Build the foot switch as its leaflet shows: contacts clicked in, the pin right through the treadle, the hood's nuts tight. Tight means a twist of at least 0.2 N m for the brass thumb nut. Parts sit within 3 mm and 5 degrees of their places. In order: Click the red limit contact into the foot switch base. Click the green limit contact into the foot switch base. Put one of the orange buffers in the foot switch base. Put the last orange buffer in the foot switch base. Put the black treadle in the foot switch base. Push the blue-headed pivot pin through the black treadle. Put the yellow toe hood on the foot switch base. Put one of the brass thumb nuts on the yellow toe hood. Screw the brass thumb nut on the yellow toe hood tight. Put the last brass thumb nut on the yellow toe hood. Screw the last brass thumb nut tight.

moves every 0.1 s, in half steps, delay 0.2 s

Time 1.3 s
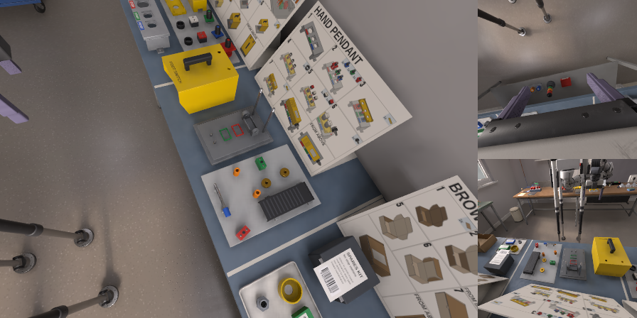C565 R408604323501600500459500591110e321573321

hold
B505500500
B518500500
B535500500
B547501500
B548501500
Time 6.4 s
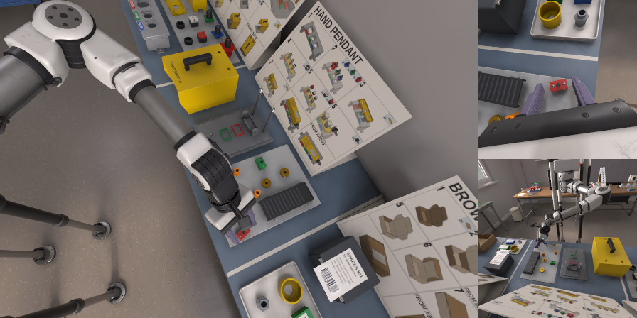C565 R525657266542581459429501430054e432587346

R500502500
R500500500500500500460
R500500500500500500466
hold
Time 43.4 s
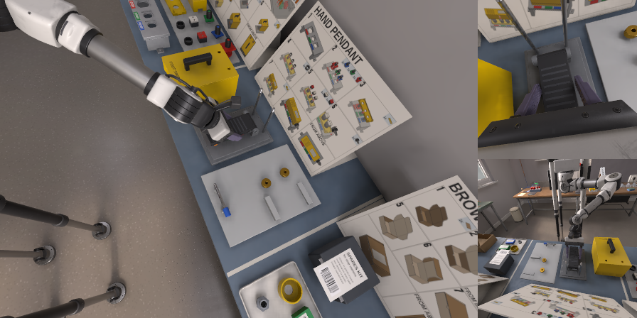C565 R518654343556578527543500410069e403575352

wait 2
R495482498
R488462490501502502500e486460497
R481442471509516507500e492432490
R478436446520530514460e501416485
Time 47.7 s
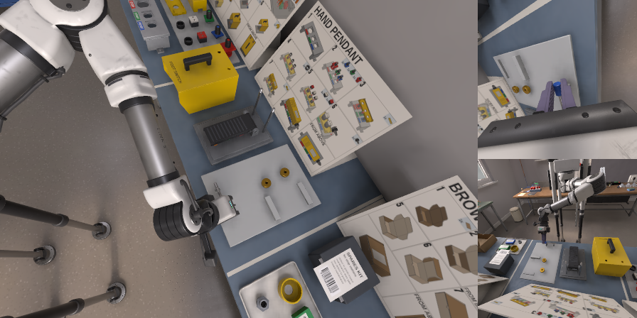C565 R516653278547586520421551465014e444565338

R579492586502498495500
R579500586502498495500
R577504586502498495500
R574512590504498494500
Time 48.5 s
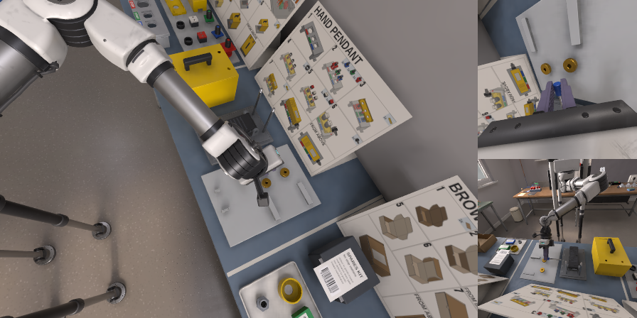C565 R546652313551583524425556464014e443568339

R502508510
hold
hold
R500500500
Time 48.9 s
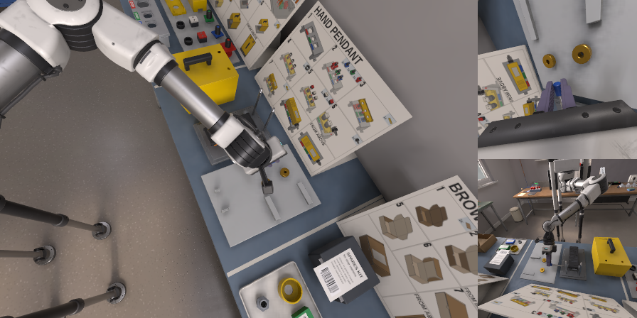C565 R547655317551582524426557465014e442570340

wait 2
R499500503
R496500506
R493500509
R493500511
R495500510
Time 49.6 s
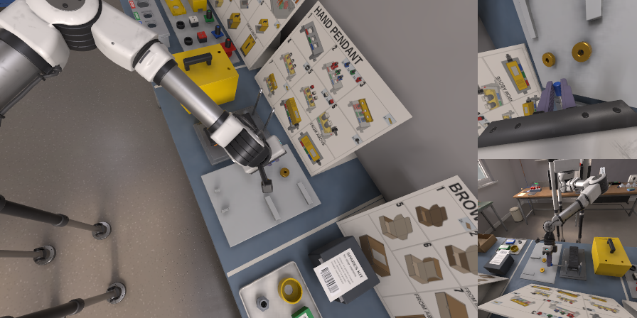C565 R547655318551582524426557465014e441570340

R495500510
R493500511
R493500511
R495500510
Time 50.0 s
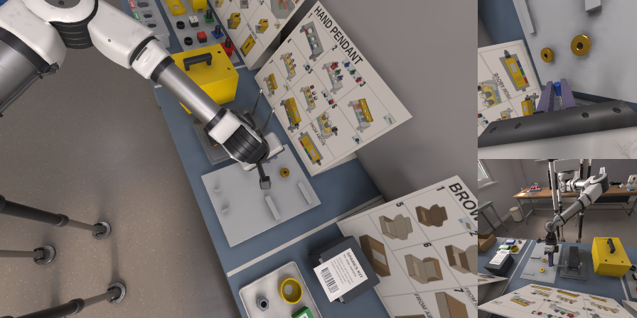C565 R545655320551582524426557465014e440570341

R495500508
R495500508
hold
R499500503
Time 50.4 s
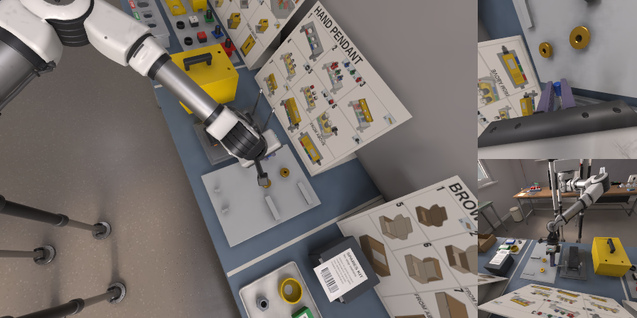C565 R544655322551582524425557465014e438569342

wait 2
R495500510
R491500521
R483500530
R481500535
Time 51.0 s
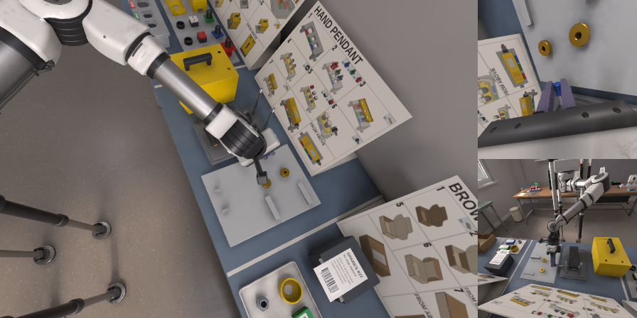C565 R544655324551582525425557465014e437569343

R480500537
R483500534
R485500527
R489500521
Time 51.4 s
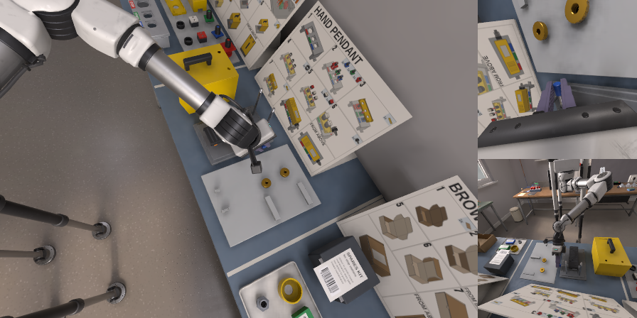C565 R541655330551582524425557465014e433569344

R491500516
R494500513
R495500510
R496500508
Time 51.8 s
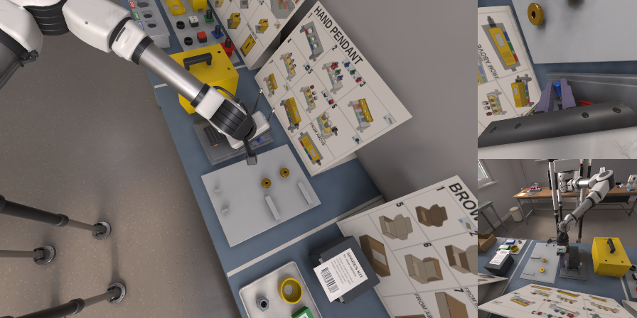C565 R538655335551582524425557465014e429568346

R498500505
hold
hold
R500500500500500500511
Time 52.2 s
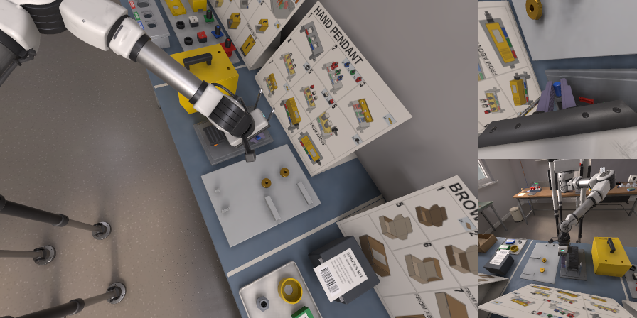C565 R537655337551582524425557465014e428568346

hold
hold
hold
hold
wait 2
